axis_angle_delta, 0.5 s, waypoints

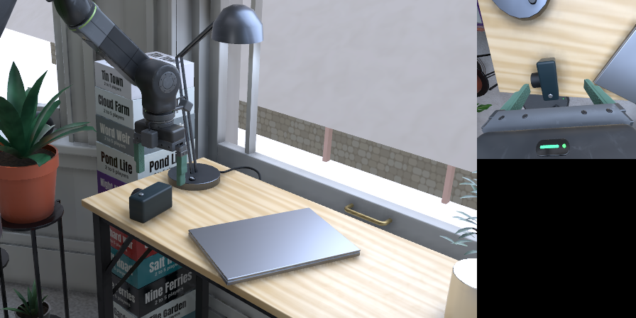R 332 -441 845, 0 0 -100, -58 -82 1, 110. Camera -1026 -560 1439, 93 -4 -38, -3 -100 3

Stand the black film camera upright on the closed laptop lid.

position: 1.1 3.2 -0.6; rotation: 0.81 -0.05 0.59 0.3
